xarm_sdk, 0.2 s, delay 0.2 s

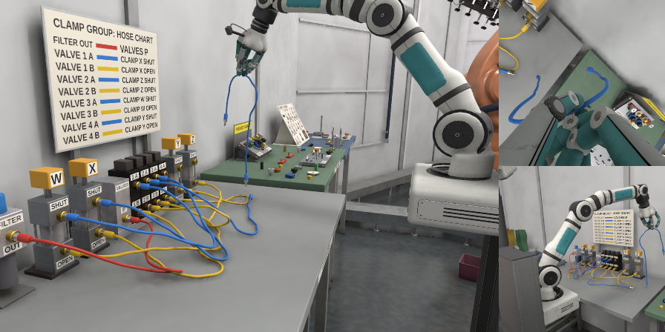R 756 -172 433, 44 -8 -89, -11 -99 3, 16, tips 0 -10 149, -20 6 93, 17 23 147, -6 8 148, 12 4 124. Base. Camera 160 1069 393, 40 -89 -22, -91 -41 1
arm.set_servo_cartesian([756.2, -172.4, 432.9, 178.0, -26.7, -5.4])
arm.set_gripper_position(86)
arm.move_thumb(0.0, -9.8, 148.9)
arm.move_index(-20.0, 6.3, 93.2)
arm.move_middle(16.7, 23.1, 146.9)
arm.move_ring(-6.0, 7.8, 147.9)
arm.move_little(12.5, 3.9, 123.7)
base.move(0.0, 0.0, 0.0)

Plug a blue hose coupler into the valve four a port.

arm.set_servo_cartesian([760.1, -183.6, 430.8, 179.6, -27.0, -10.3])
arm.set_gripper_position(6)
arm.move_thumb(0.0, -4.7, 146.3)
arm.move_index(-20.0, 6.2, 93.4)
arm.move_middle(16.6, 23.0, 146.9)
arm.move_ring(-3.6, 3.8, 145.8)
arm.move_little(13.0, 4.6, 122.2)
